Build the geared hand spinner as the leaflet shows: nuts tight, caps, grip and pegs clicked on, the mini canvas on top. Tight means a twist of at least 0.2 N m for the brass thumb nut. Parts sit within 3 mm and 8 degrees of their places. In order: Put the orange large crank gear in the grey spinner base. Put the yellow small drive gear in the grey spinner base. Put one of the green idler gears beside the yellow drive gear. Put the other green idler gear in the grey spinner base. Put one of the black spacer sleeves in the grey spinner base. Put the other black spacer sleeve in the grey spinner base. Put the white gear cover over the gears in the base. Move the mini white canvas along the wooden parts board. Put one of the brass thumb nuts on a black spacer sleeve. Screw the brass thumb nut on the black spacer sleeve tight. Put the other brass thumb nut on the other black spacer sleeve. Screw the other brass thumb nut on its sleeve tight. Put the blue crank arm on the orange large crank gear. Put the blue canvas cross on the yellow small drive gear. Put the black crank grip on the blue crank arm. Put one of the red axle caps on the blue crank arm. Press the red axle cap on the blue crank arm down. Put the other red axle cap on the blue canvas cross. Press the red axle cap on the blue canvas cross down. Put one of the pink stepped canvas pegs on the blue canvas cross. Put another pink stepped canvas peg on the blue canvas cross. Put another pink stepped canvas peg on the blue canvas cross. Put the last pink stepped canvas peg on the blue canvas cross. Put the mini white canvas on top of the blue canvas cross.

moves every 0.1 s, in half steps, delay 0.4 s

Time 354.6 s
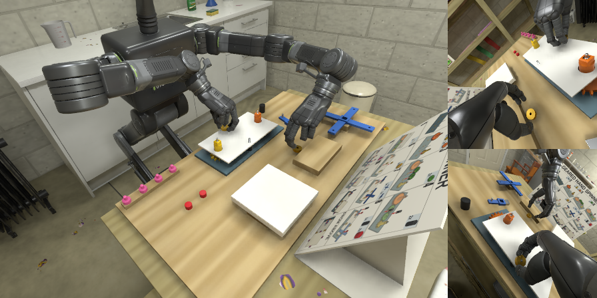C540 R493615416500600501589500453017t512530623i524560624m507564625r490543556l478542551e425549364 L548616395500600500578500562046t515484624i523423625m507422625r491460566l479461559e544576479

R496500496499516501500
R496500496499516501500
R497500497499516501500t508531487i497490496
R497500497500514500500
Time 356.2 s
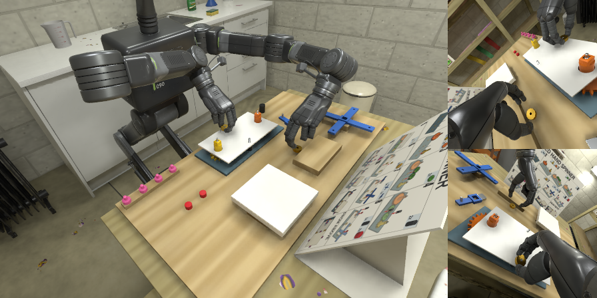C540 R493615416501600500568500427016t513531623i524561624m504563624r490543556l478542551e434548369 L548616395500600500578500562046t515484624i523423625m507422625r491460566l479461559e545576479

R497500500500522500500
R497500500500522500500
Rt510529488
R497500500500508500500
hold
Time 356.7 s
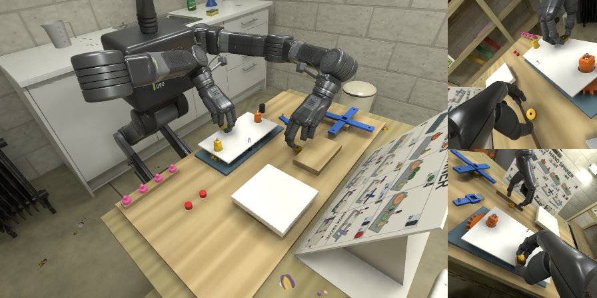C540 R493615416501600500563500423016t513531623i525561624m504563625r490543556l478542551e436547371 L548616395500600500578500562046t515484624i523423625m507422625r491460566l479461559e545576479

hold
R497498500t508522492i497491497m501489495
Rt503508498i499497499m501496499
R497494500t500499500i500501500m499500500
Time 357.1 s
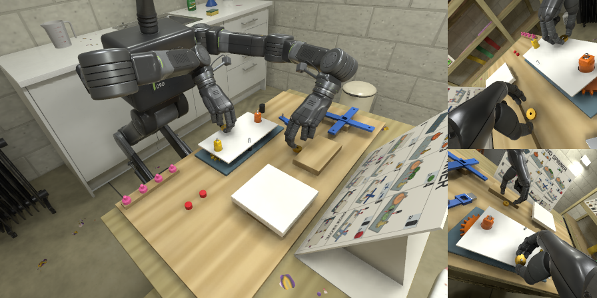C540 R493615416501600500557500418016t513531623i525560624m504563625r490543556l478542551e438547372 L548616395500600500578500562046t515484624i523423625m507422625r491460566l479461559e545576479

R497492500t500499500i500501500m499501500
R497488500t501498500i500502500
R497486500t501498500i500502500m500502500
Rt501494500i500505500m500506500r500499501l500499501
R499494501t501492500i500509500m501508500r500497503l500500503
Rt502494500i499507500m502505500r500498506l500499504
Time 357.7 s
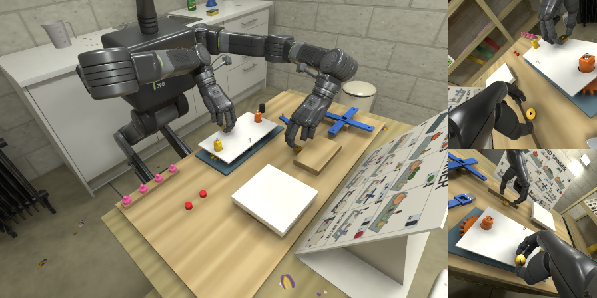C540 R493614416501600500557500418021t512529624i525563625m504565625r490543556l478542551e438547372 L548616395500600500578500562046t515484624i523423625m507422625r491460566l479461559e545576479

Rl501497504
Rr500500503l501498505
Rr500500502
Rt500500501r500500502
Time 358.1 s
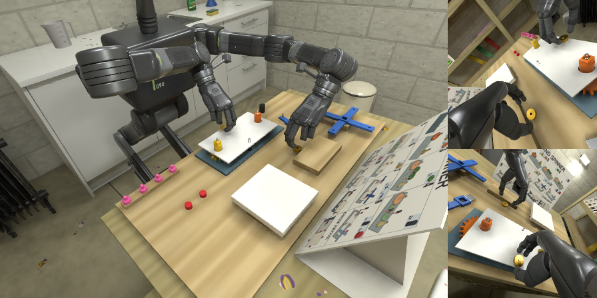C540 R493613416501600500557500418036t514522624i525572625m505572625r490540559l478541554e437546372 L548616395500600500578500562046t515484624i523423625m507422625r491460566l479461559e545576479

Ri499501501r500500502l500500502 L499508501
Rr500500502 L500526503
Rr500500502 L501540504
L500540503
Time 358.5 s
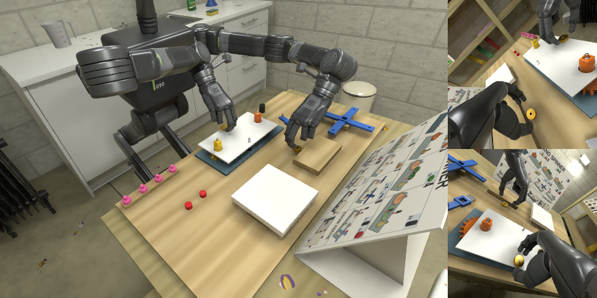C540 R493613416501600500557500418037t515521624i524572625m506572625r490540563l478539558e437546372 L548616395500600500578500562046t515484624i523423625m507422625r491460566l479461559e545576479

L497526503
L496512501
hold
hold
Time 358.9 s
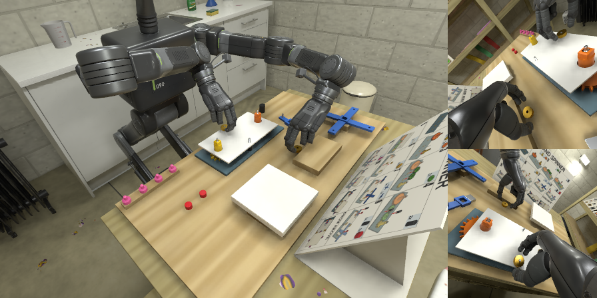C540 R493613416501600500557500418037t515521625i523573626m506572625r490540566l478539560e437546372 L549622395500600500578500562046t515484624i523423625m507422625r491460566l479461559e545579479

hold
hold
hold
L496498499
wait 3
Lt500496500i500502500m500503500
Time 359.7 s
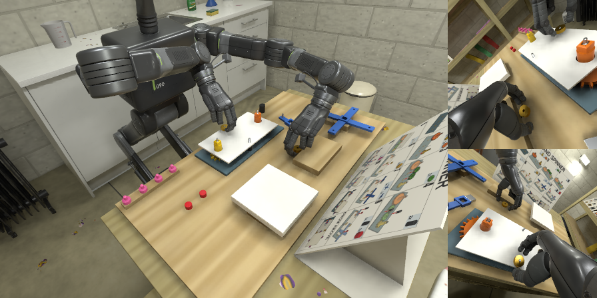C540 R493613416501600500557500418037t515521625i523573626m506572625r490540566l478539560e437546372 L549624395500600500578500562046t515484624i523423625m507422625r491460566l479461559e545581480

L499496501t500494500i500505500m500505500
Lt500494500m500505500
Lt500495500i500504500m500505500
Lt500496500i500504500m500505500
Lt500496500i500504500m500505500
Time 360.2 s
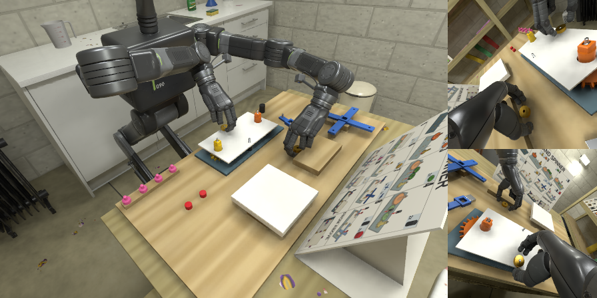C540 R493613416501600500557500418037t515521625i523573626m506572625r490540566l478539560e437546372 L548624395500600500578500562043t515482624i523424625m507424625r491460566l479461559e544581479

Lt500496500i500504500m500505500
Lt500495500i500504500m500505500
Lt500495500i500504500m500505500
Lt500495500i500504500m500505500
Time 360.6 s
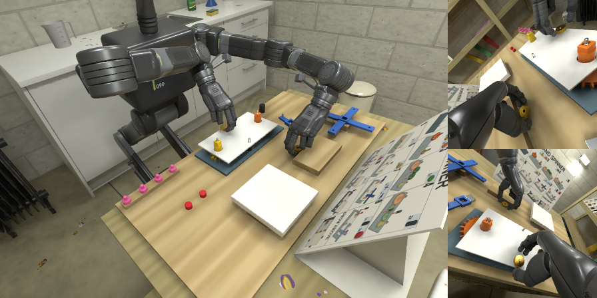C540 R493613416501600500557500418037t515521625i523573626m506572625r490540566l478539560e437546372 L548624395500600500578500562031t515476625i523430625m507431625r491460566l479461559e544581479

Lt500500499i500504500m500500499
Lt500501499i500505500m500499499
Lt500496499i500501500m500503499
Lt501490498i500501499m500505499r500500499l500500499
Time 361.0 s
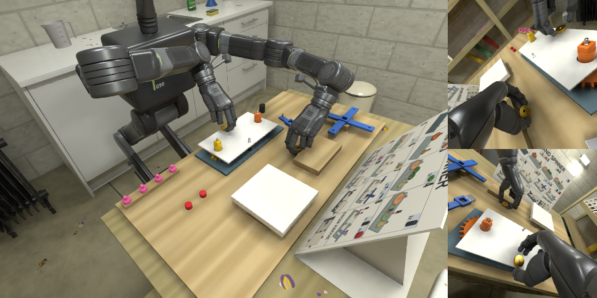C540 R493613416501600500557500418037t515521625i523573626m506572625r490540566l478539560e437546372 L548624395500600500578500562022t515472625i523435625m507435626r491460566l479461559e544580479

Lt501489498r500500497l500500497
Li499502499m499505499
R496484499 L493486501i499503499m499506498r500500497l501500497
R494462494 L487462502t500491498r500500497l501499498
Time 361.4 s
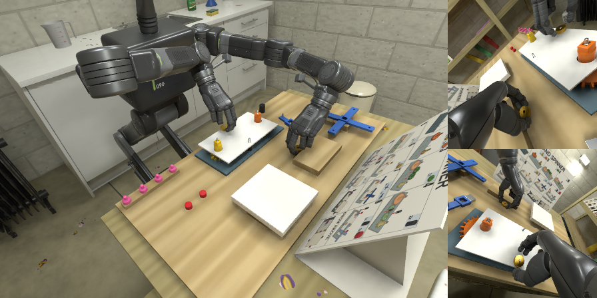C540 R493613416501600500557500418037t515521625i523573626m506572625r490540566l478539560e437546372 L548624395500600500578500562021t515472624i524437626m507436625r491460566l479461559e544580479

R487440476500498500500 L463440503l501499498
R473432448500494500500 L432430506r499500497l500500498e511470520
R458436420500492500500 L401436509e513474524
R450446403500490500500 L384446509r500499497l500500498e510476521
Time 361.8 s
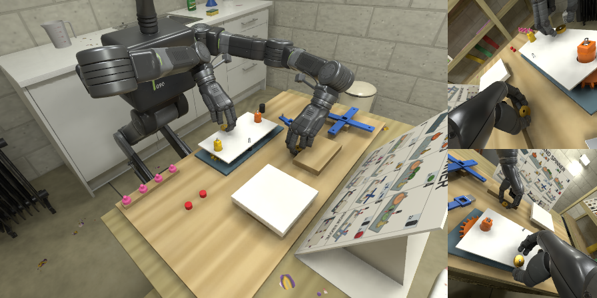C540 R493611416501600500557500418037t515521625i523573626m506572625r490540566l478539560e436545372 L548623395500600500578500562019t516470624i523436625m506436626r491460562l479461556e545580480

R447456394500490500500 L378458509
R446462393499490501500 L381468509t500490497i500504499l500499498
R448464393499490501500 L401484509t499491498r499499499
R447464394499490501500e374528485 L432504506i500503500l500499499
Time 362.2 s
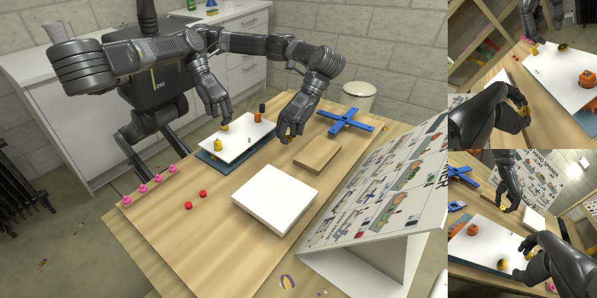C540 R488600405501600500560500420037t515521625i523573626m506572625r490540566l478539560e418542364 L535611396500600500578500562019t516470624i523436625m506436626r490460559l479460554e547574484

R448466393500490500500e380532494 L462516505r499499499
R446466393500490500500e388532502
R448472396500490500500
R450478400497492500500 L500498503
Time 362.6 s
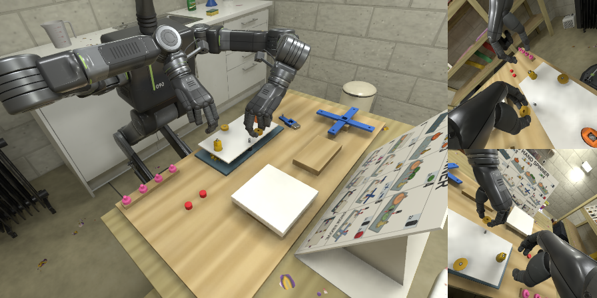C540 R478593385500600500565500424037t515521625i523573626m506572625r490540566l478539560e393547359 L514607397500600500578500562019t515470624i524437625m506436626r490459557l478459551e547573484

R458496417497494500500
R473514445497496500500
R486522475
hold
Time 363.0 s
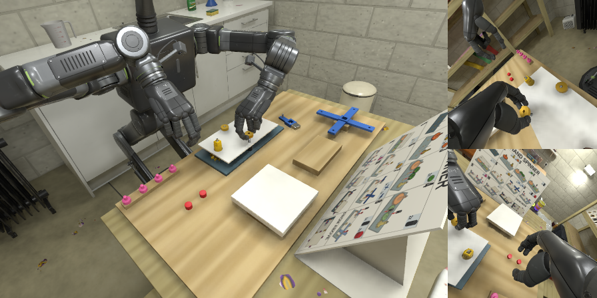C540 R468587364500600501570501428037t515521625i523573626m506572625r490540566l478539560e374553359 L511609397500600500578500562019t515470625i524437626m506436626r490458557l478459551e547574484

R499502501
R501498504500500500500
R500498503
hold
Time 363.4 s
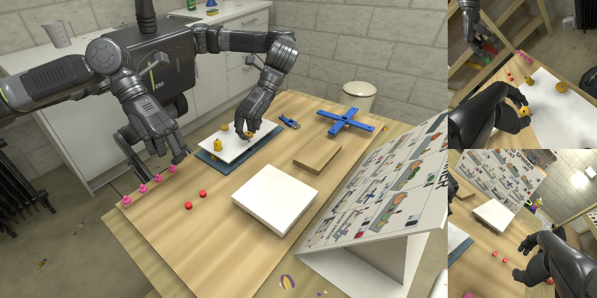C540 R463590354500600500572500430037t515521625i523573626m506572625r490540566l478539560e368557360 L511609397500600500578500562019t515470625i524437626m506436626r490458557l478459551e547574484

hold
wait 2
R503496506 L501498504
hold
hold
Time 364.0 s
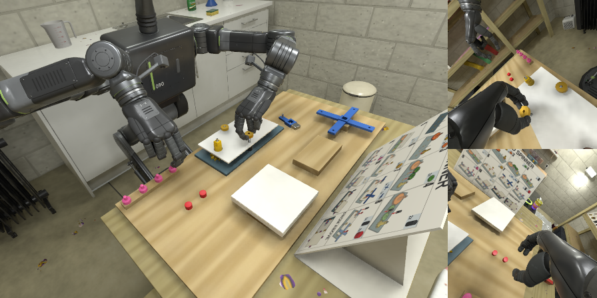C540 R463590354500600500572500430037t515521625i523573626m506572625r490540566l478539560e368558360 L511609397500600500578500562019t515470625i524437626m506436626r490458557l478459551e547574484

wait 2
L501500504
L501504507
L501506507
L500508506
L500508503
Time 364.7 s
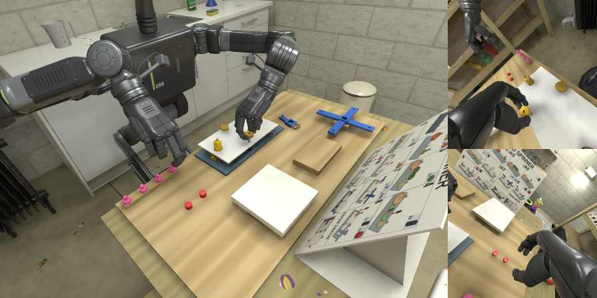C540 R464590354500600500572500430037t515521625i523573626m506572625r490540566l478539560e369557360 L511609397500600500578500562019t515470625i524437626m506436626r490458557l478459551e547574485

L500508503
L500508503
L500508503t501492498i499503499m500507497r500499500
L500508503
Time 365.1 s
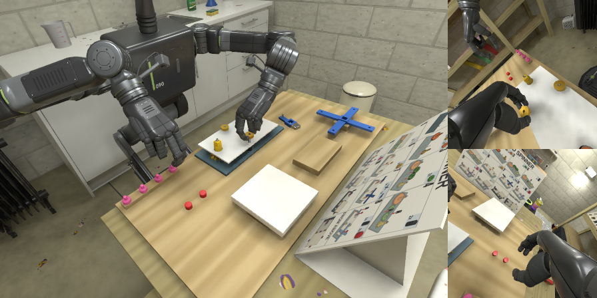C540 R464590354500600500572500430037t515521625i523573626m506572625r490540566l478539560e369557360 L512611398500600500578500562019t515470625i524437626m506436626r490458557l478459551e547575485

L500508503
L500506503
hold
Lt500490498i499503499r500499499
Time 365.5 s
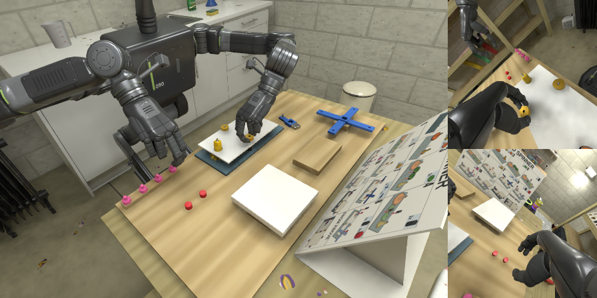C540 R464590354500600500572500430037t515521625i523573626m506572625r490540566l478539560e369557360 L512613398500600500578500562019t515470625i524437625m506436625r490458557l478459551e547576485

Lt500489497i499504498m500508497
Lt500488497
Lt500491498i500503499m500506498
Lt500497499i500501500m500502499
Lt500501500i500500501m500499500
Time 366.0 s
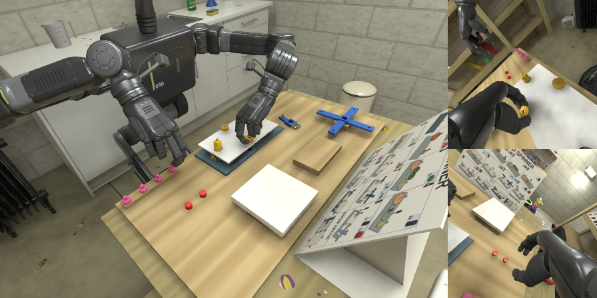C540 R464590354500600500572500430037t515521625i523573626m506572625r490540566l478539560e369557360 L512614398500600500578500562020t516471625i523437625m506435625r490457556l478459551e547577486

Lt500502500i500499500m500499500
Lt500502500i500498500m500498500
L500500503t500503500i500497500m500498500
Lt500506500i500494500m500495500r500501501l500501501
Lt500507500i500493500m500493500r500501502l501502503
Lm500495500r500502506l500502505
Li500497500r500501504
Lr500503504l500500502
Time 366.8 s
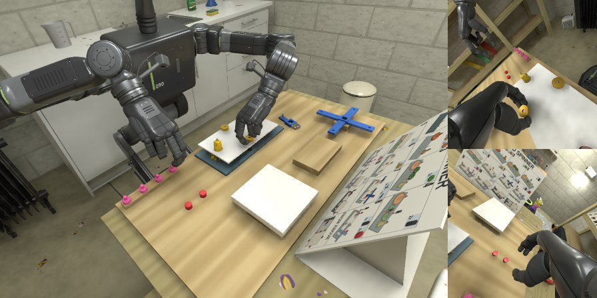C540 R464590354500600500572500430037t515521625i523573626m506572625r490540566l478539560e369557360 L512614398500600500578500562025t515474625i523434625m506433625r490457556l478459551e547577486

Lr500502503l501500502
L500496500500498500500r500501503
L497494483500492500500
L494492466500484500500l500500502
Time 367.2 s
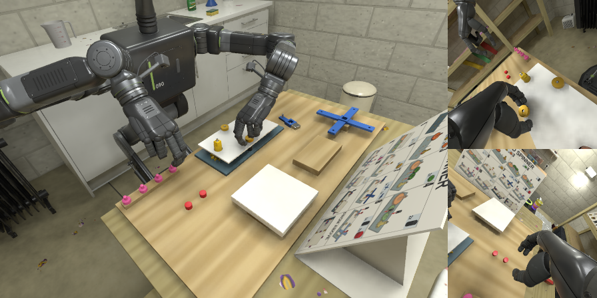C540 R464590354500600500572500430037t515521625i523573626m506572625r490540566l478539560e369557360 L512614398500600500578500562037t515480625i523427625m506427625r490459561l478461556e547577486

L490494459500480500500r500499501
L486496466499478499500r500499501e491484477
L481498476499478499500r500499501
L476496485499478499500t501494499r500500501
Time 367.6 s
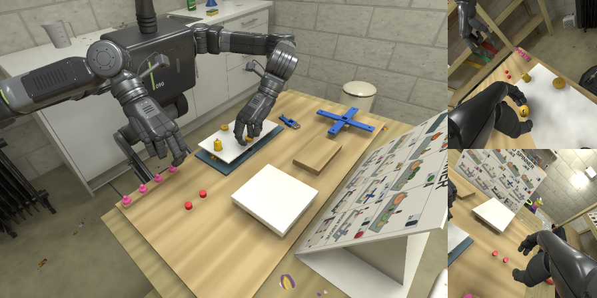C540 R464590354500600500572500430037t515521625i523573626m506572625r490540566l478539560e369557360 L512614396500600500576500565038t515480625i523427625m506427625r490461564l479461558e547576483

L473496493499478501500t502492499
L473496502499478501500t505492499
L477498511499478501500t508493500
L485500521500478500500t509498500
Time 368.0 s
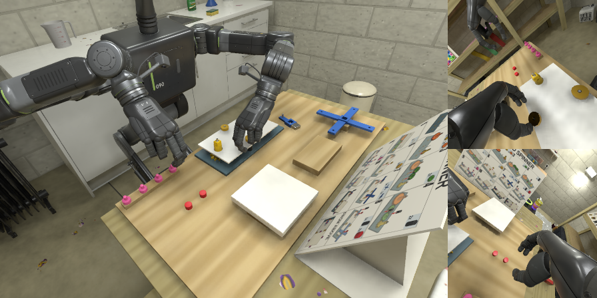C540 R464590354500600500572500430037t515521625i523573626m506572625r490540566l478539560e369558360 L510614390500600500566499575043t512485625i523427625m506427625r490460566l478461559e545574480

L496500527500478500500t508502501
L506498528500478500500t504504501
L517500525500478500500t502505501
L523500522500478500500t499508501
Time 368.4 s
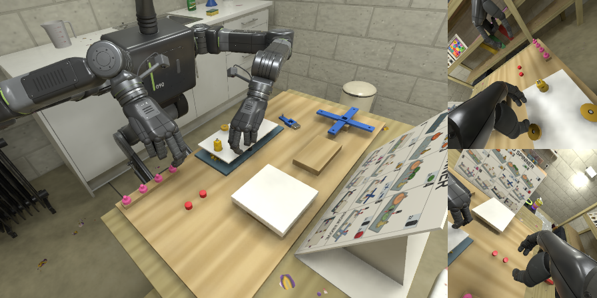C540 R463590354500600500571500430037t515521625i523573626m506572625r490540566l478539560e369558360 L505613389500600500555500583032t513474623i523427625m506427625r490460566l478461559e546572482

L528500514500478500500t497509501
L533500507500478500500t494510501e506488517
L534500497500478500500t492508501
L531498488500478500500t490504501
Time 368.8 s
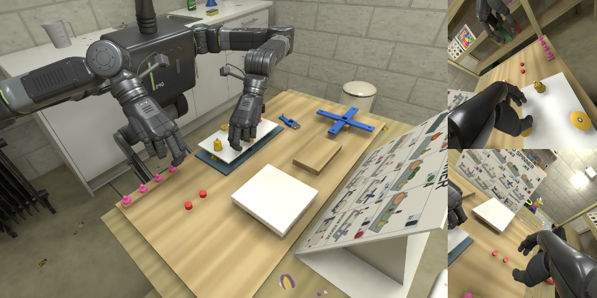C540 R463590354500600500572500430037t515521625i523573626m506572625r490540566l478539560e369558360 L506613393500600500543500590031t522473623i523427625m506427625r490460566l478461559e548571487

L522498480500478500500t491499500
L513498476500478500500t494496500
L503498475499478499500t498495499
L494496477499478499500t500494499
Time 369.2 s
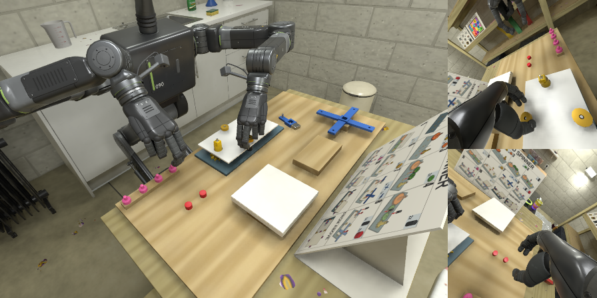C540 R464590355500600500572500430037t515521625i523573626m506572625r490540566l478539560e369558360 L511613394500600500529500596044t519486625i523427625m506427625r490460566l478461559e549569489

L487496485500478500500t502495499
L482496490500478500500t504495500
L480498500500478500500t507496500
L477498509500478500500t508497501
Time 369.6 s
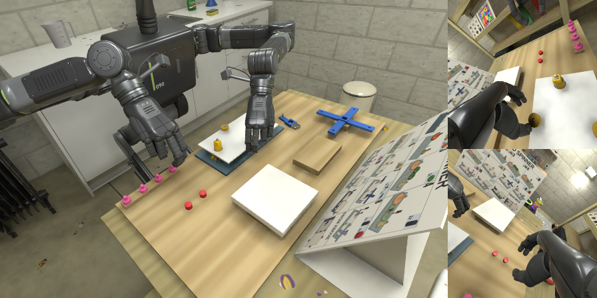C540 R464590354500600500572500430037t515521625i523573626m506572625r490540566l478539560e369558360 L514614389500600500515500599041t510483624i523427625m506427625r490460566l478461559e547567486

L480500520500478500500t510500501
L487500527500478500500t509505501
L499500533500478500500t506508501
L509500534500478500500t503511502e506488517
